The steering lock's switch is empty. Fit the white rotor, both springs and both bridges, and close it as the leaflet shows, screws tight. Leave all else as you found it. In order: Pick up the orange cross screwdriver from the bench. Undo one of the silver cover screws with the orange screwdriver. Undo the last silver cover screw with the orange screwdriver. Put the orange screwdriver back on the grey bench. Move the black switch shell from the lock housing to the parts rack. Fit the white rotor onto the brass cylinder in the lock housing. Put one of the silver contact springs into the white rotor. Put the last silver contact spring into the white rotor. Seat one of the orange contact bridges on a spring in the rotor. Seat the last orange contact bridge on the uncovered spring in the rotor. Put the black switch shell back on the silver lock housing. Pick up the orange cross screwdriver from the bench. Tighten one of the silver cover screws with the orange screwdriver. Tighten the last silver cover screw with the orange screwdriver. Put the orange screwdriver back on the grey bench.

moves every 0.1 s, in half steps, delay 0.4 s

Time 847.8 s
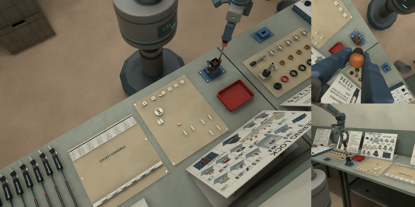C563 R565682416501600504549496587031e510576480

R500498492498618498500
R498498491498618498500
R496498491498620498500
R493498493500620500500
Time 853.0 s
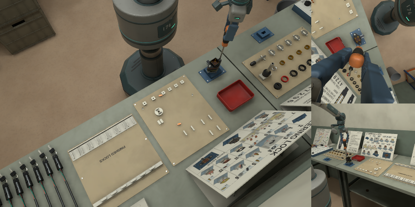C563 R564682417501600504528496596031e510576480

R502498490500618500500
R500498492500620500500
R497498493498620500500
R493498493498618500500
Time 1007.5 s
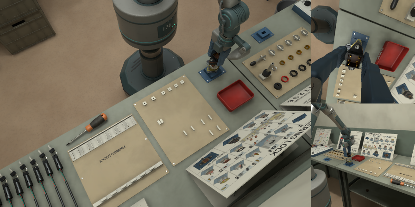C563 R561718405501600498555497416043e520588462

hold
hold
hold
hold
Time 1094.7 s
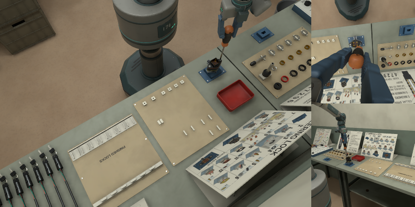C563 R567683413504600500600496503031e510577479

R488500498498620502500
R487500502496618501500
R487500504496618501500
R487500504498618500500
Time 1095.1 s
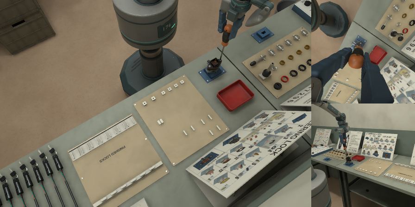C563 R565683411502600497565497424031e510577479

R489500504498610500500
R493500505498570500500
R495500503498526502500
hold
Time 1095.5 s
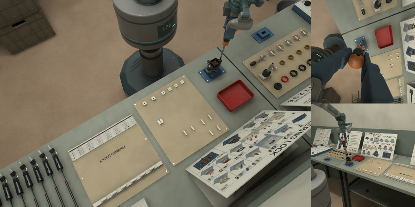C563 R563683411498600496481496402031e510576479

hold
R498498502
R498494502500490502500
R502494500500450502500
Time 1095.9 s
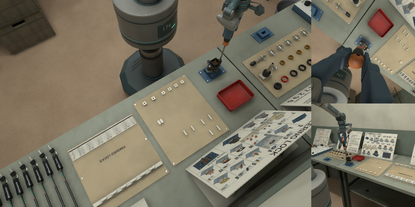C563 R562683412497600497442496419031e510576479

R505494497500406500500
R509496498502384500500
R508496500502380500500
R510498502500382500500
R507498503500382500500
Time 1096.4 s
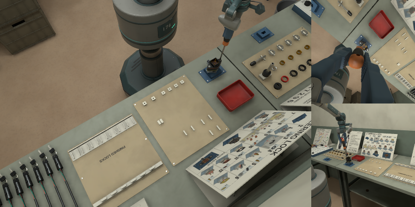C563 R563683411497600497455496411031e510576479

R507498507500380502500
R506498509500380502500
R504498509502382502500
R502498511502382502500
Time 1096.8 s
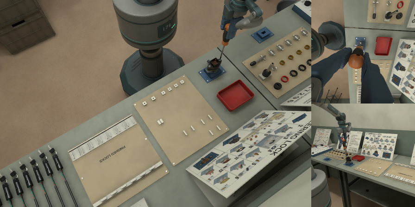C563 R565683411501600496540496409031e510576479

R500498512502380500500
R498498512500380500500
R496498511502382502500
R494498509502382502500
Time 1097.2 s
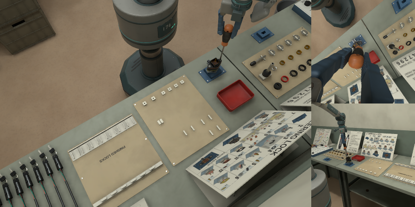C563 R566683412503600498597496474031e510576479

R492498509502380502500
R490498508500380500500
R489498506500382500500
R489496504500382502500
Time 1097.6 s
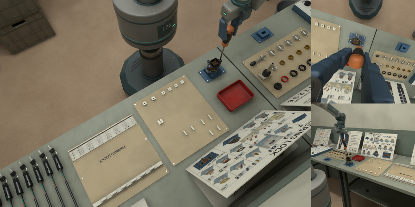C563 R566683415503600502580497559031e510576479

R490496500502382502500
R488498498502380502500
R489498496502380500500
R491498496500390500500
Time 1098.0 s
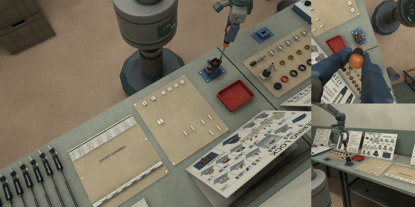C563 R564683416501600504504496600031e510576479

R494500499500432500500
R498502502500484500500
R501502504500546500500
R505500507498594500500
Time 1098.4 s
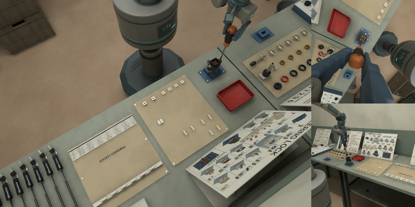C563 R562683415497600503424496565031e510576479

R507500507498616500500
R509500506498620500500
R510500502498618500500
R508500500498618500500
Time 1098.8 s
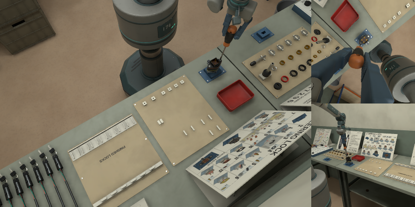C563 R562683415497600503415496553031e510576479

R507500497498620500500
R507500495496620499500
R505500495496620499500
R503500493496618499500
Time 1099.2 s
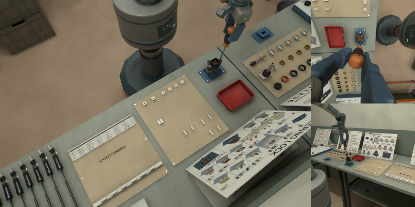C563 R564683416500600504486496599031e510577479

R502500492498618500500
R500500490498620500500
R498500491498620500500
R496500491496618499500
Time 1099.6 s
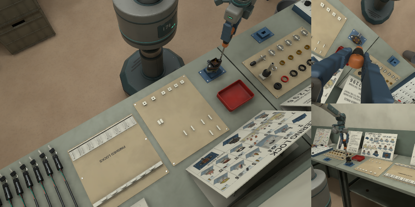C563 R566683415503600503569496572031e510576479

R493500493496618499500
R491500494498620500500
R489500496498620500500
R488500498498618500500
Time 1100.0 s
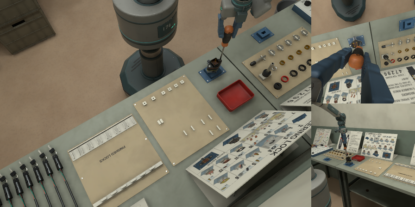C563 R567683413504600499600496491031e510577479

R488500500498618500500
R487500502498620500500
R489500506498620500500
R491500506498610500500
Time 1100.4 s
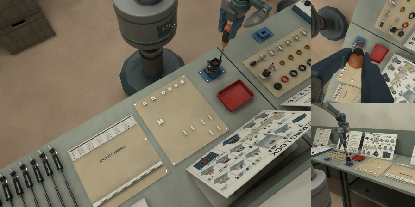C563 R565683411502600497555496417031e510576479

R493500505498568502500
R495500503500524502500
R498500502
hold
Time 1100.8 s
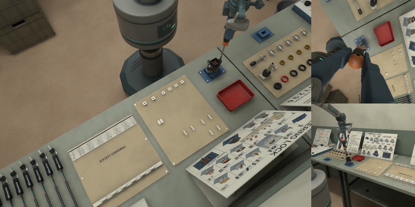C563 R563683411498600497470496405031e510576479

hold
R498502502
R498504502
hold
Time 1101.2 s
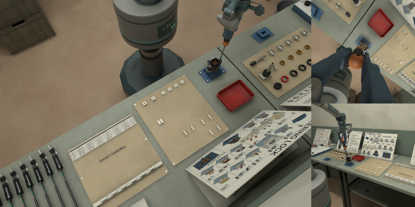C563 R562683411497600497442496418031e510577479

R498498502500500500500
hold
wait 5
R498494502
R498492502498492502500
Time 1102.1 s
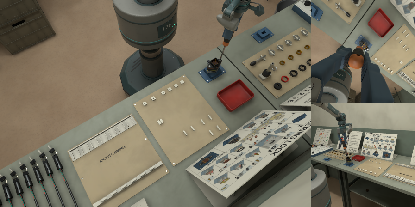C563 R562683411497600497442496418031e510577479

R502492500500450502500
R507496497500404500500
R509498498502384500500
R508498500502382500500
R510498502502382500500
R509498504500382500500
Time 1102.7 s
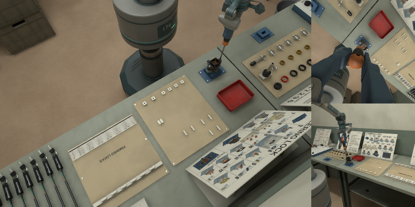C563 R562683411497600497456496410031e510576479

R507498507500382500500
R506496509502380500500
R504496509502380500500
R504498511502382500500
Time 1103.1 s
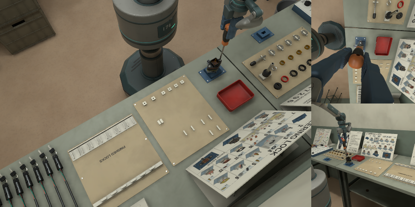C563 R565683411500600496541496409031e510576479

R500498512502382500500
R497498514502382500500
R496498511502382500500
R494498511502380502500
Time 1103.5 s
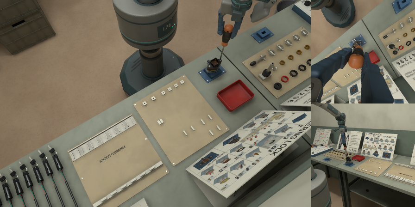C563 R566683412503600498597496475031e510576479

R492498509502380502500
R490496508502382500500
R489496506502382500500
R489496504500382500500
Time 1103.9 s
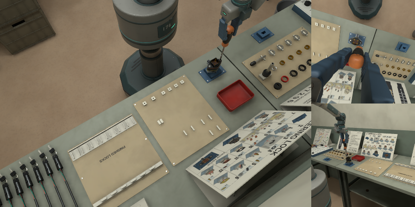C563 R566683414504600502581496559031e510576479

R489498502500380502500
R488498500500380502500
R491498496502380502500
R491496494502390500500
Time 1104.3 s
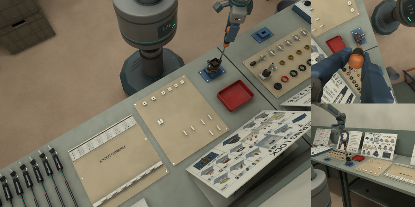C563 R564683416501600504504496600031e510576479

R494500497500432500500
R498502502498484500500
R503502505498544500500
R505500507498594500500
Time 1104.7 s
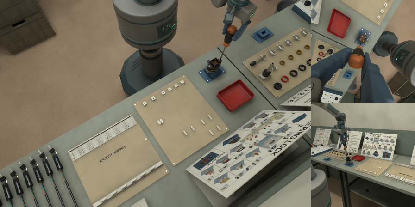C563 R562683415497600503424496565031e510576479

R507498507498616500500
R507498505498620500500
R508498502498618498500
R508498500498618500500
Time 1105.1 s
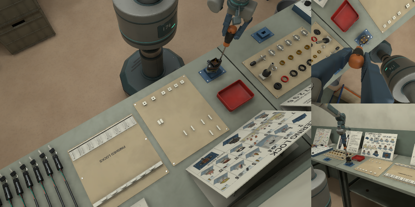C563 R562683415497600502415496553031e510576479

R509498498498620500500
R509498498496620499500
R505498495496618499500
R503498493496618499500
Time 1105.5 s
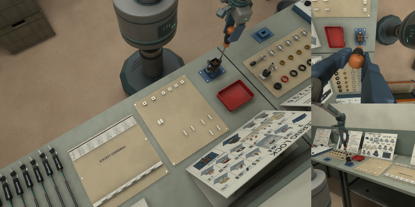C563 R564683416500600504487496599031e510577479

R502498490498618500500
R500498490496618499500
R498498491496620499500
R496498491496620499500
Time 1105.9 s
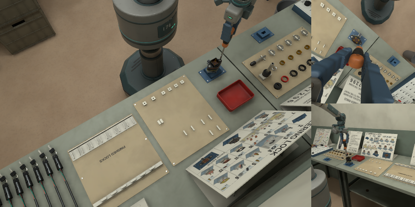C563 R566683415503600503569496572031e510577479

R493498493498618500500
R491498494498618500500
R491498496498620500500
R488498498498620502500
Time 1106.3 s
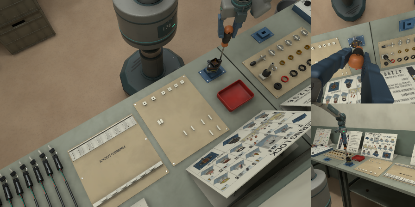C563 R566683413504600499600496491031e510576479

R488498500498618502500
R487498502498618500500
R489498506498620500500
R491498506498612500500
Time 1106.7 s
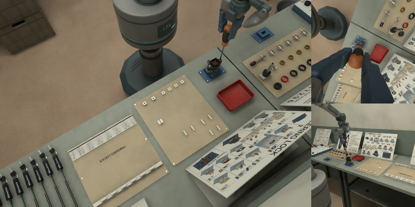C563 R565683411502600497556496417031e510576479

R493498505498568502500
R498498502500524500500
R498498502
hold
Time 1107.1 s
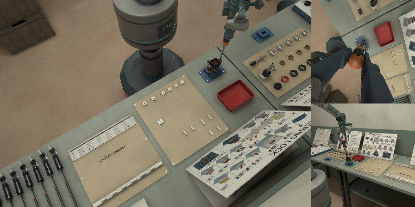C563 R563683411498600497470496405031e510576479

hold
hold
R498496502
R500492502500492502500
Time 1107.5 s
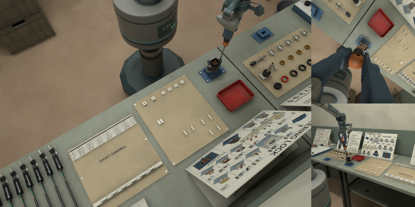C563 R562683411497600498442496418031e510577479

R502492500500450502500
R506494499500406502500
R509498498502386500500
R508498500502382500500
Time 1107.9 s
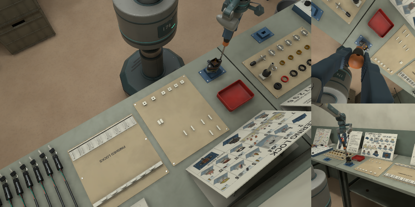C563 R562683411497600497443496418031e510576479

R510498502502382500500
R509498504500380500500
R507498505502380500500
R504496509502382500500
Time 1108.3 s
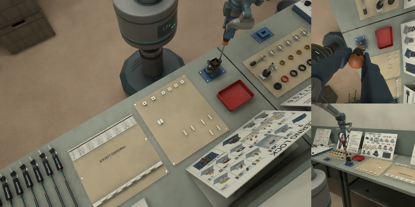C563 R564683411499600496508496400031e510576479

R504498511502382500500
R504498513502380500500
R502498513502380500500
R498496512502382500500
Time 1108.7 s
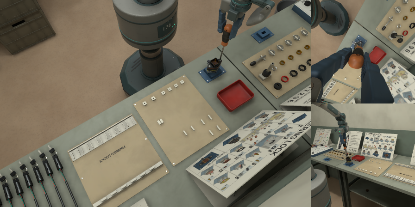C563 R566683412502600497583496444031e510576479

R496496511502382500500
R494496511502382500500
R492498509502382502500
R490498508502380502500
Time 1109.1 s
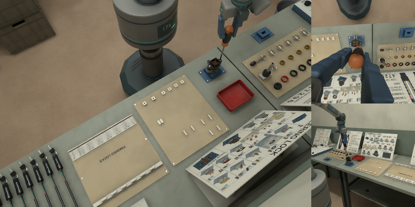C563 R567683414504600500595496530031e510576479

R489498506502380500500
R489496504502382500500
R487496502500382500500
R488498498500380500500
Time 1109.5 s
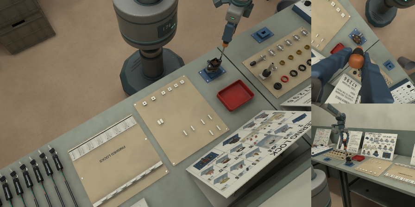C563 R565683416502600504537496593031e510576479

R489498496500380502500
R493498497500390502500
R496496499500432500500
R498496500500476500500
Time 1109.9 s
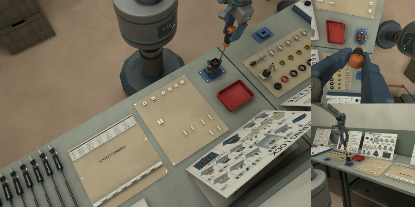C563 R563683416499600504450496587031e510576479

R498496502500496500500
hold
hold
R500502502
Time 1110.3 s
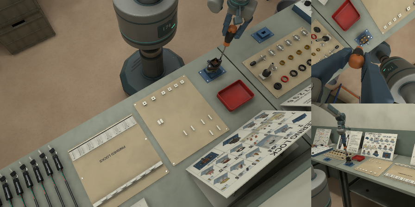C563 R562683415496600502408496540031e510576479

R500504502500506500500
R501504504498546500500
R505500507498590500500
R507500505498610500500
R507500503498612500500
